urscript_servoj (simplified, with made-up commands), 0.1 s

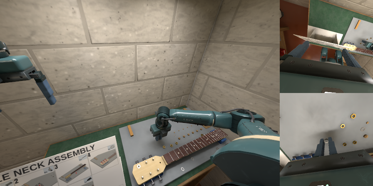R joints 49 60 -72 111 -115 80 -129, 388 -271 62, 1 1 -100, -1 -100 -1, 14. L joints 122 42 -91 99 117 -106 60, 414 184 448, 0 0 -100, 0 -100 0, 110. Torso joints 444. Base. Head -22 32. Camera 112 -34 610, 79 -32 -53, -37 -93 0
right: servoj([0.8565, 1.0455, -1.2555, 1.9430, -2.0091, 1.3927, -2.2519])
right: rq_move(222)
left: servoj([2.1346, 0.7376, -1.5961, 1.7223, 2.0484, -1.8488, 1.0474])
left: rq_move(0)
set_torso([0.444])
set_base([0.000, 0.000, 0.0000])
set_head([-0.3832, 0.5598])

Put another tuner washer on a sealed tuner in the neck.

right: servoj([0.8770, 1.0235, -1.2503, 2.0760, -2.0122, 1.4787, -2.1178])
right: rq_move(228)
set_base([0.000, 0.000, 0.0001])
